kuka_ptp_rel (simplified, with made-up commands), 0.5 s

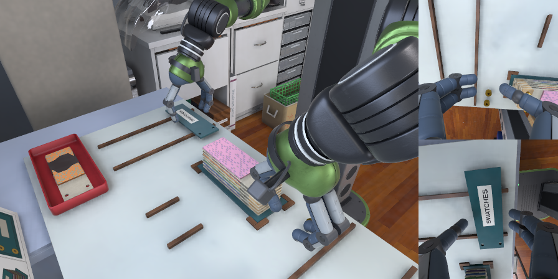R joints -24 -15 110 -17 -58 -152, 413 -104 49, 0 0 -100, -100 -1 0, 72, tips 0 -45 145, 12 44 146, -12 44 146. L joints 21 13 89 40 -112 81, 515 315 104, 0 0 -100, 0 -100 0, 34, tips 0 26 129, 12 -25 131, -12 -25 131. Torso joints 663. Base. Camera 749 465 446, -46 -66 -60, -81 59 -3

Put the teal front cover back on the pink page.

R: PTP_REL {A1 -0.30, A2 0.02, A3 -2.50, A4 -0.51, A5 2.32, A6 0.93}
R: GRIP(72.2)
L: GRIP(34.1)
